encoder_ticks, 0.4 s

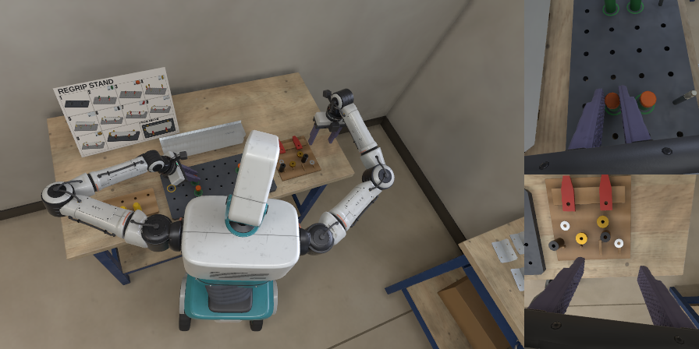R joints 100 49 -81 79 -87 107 -160, 519 -337 188, 0 0 -100, 18 -98 0, 77. L joints 89 76 -100 132 88 -47 -10, 388 167 51, 25 -51 -82, -90 -44 0, 21. Torso joints 358. Base. Camera -293 88 1328, 48 -14 -87, -1 -99 15
3188,2611,1122,2945,1063,3270,226,77,3061,2911,905,3551,3047,1510,1940,21,358,0,0,2048

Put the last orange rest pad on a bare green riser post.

3188,2610,1122,2942,1062,3270,225,77,3054,2908,903,3547,3041,1516,1939,0,358,0,0,2048
